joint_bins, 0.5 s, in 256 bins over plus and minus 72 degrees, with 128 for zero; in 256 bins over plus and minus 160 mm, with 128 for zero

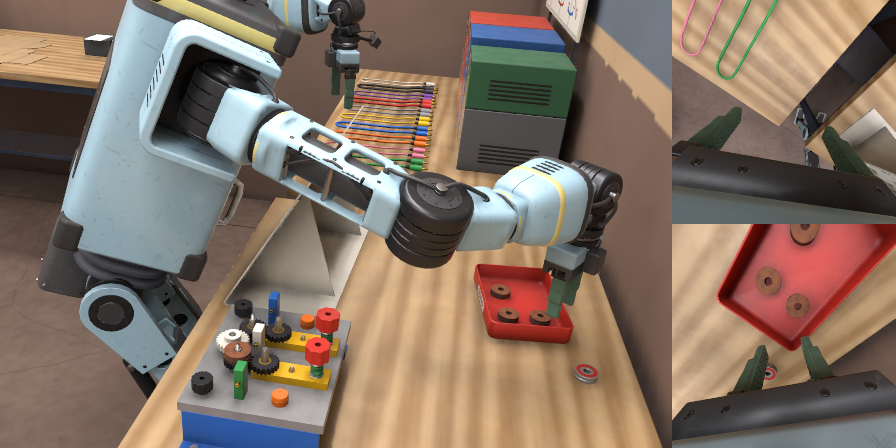R joints 89 44 -66 69 72 -91 -102, 588 -384 75, 0 -1 -100, 84 55 -1, 46. L joints 114 75 -86 117 -87 95 -137, 412 381 208, 0 0 -100, 0 -100 0, 110. Torso joints 444. Base. Camera -34 -1161 654, 25 86 -45, 97 -25 6

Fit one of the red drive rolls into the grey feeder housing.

127 134 128 110 131 135 126 106 128 128 128 128 128 128 128 255 128 128 128 128
